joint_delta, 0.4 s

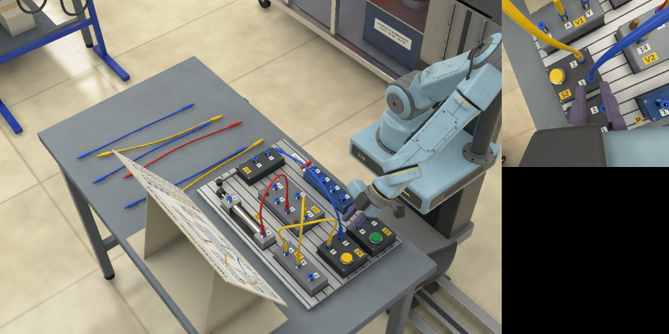R joints 93 -38 117 128 28 7 21, 476 210 98, 62 -16 -77, -25 -97 0, 20. Torso joints 456. Base. Camera 1202 881 1398, -37 -56 -74, -80 60 -5

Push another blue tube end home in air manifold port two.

R383600384509362633476500 B500500500
